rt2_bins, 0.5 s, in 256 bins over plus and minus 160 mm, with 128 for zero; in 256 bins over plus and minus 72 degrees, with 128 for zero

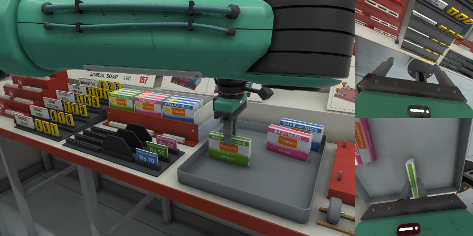R 458 -537 899, 1 0 -100, -97 23 -1, 18. L 557 248 1102, 0 0 -100, 0 -100 0, 110. Base. Camera -194 -627 1226, 87 32 -38, 33 -94 -5

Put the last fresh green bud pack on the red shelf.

0 140 147 201 129 129 128 222 128 128 128 128 128 128 0 128 128 128
